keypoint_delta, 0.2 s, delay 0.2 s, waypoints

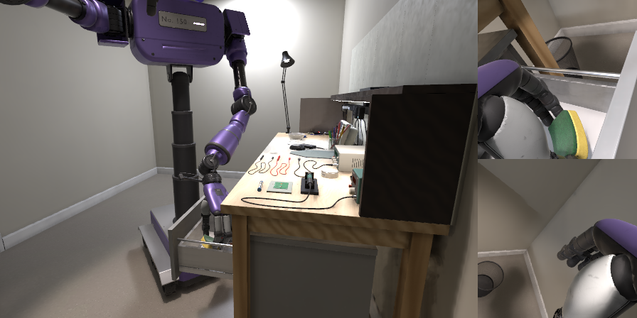R -200 -264 737, 0 100 0, 51 0 -86, 168, tips 26 -18 216, 37 182 218, 7 183 219, -22 184 213, -49 181 180. L -125 590 1007, -13 99 -11, -56 2 83, 75, tips 27 -29 218, 37 -131 220, 7 -130 219, -21 -125 213, -48 -128 191. Camera 674, 0 23 97, 100 1 0

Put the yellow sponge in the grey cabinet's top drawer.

R501499500499500500500501500 L514546497510500486494499513t500497500i500503499m500501500r500499500l500500500
